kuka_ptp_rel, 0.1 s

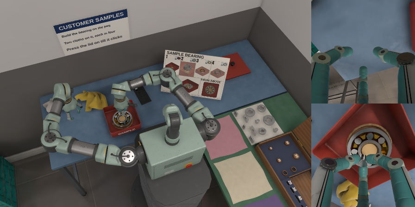R joints 98 -9 -99 80 -111 98 128, 438 148 99, 1 -1 -100, -35 94 -1, 14, tips 0 -16 145, 13 7 145, -12 7 145. L joints 110 64 -105 91 -119 114 -94, 485 438 165, 0 0 -100, 12 -99 0, 45, tips 0 30 147, 27 -15 146, -26 -15 147. Torso joints 305. Base. Camera -448 269 1560, 50 -19 -84, -35 -94 1

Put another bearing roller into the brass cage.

R: PTP_REL {A1 -0.48, A2 -1.47, A3 0.00, A4 -0.09, A5 -0.39, A6 -0.19, A7 1.52}
R: GRIP(0.0)
L: GRIP(44.3)
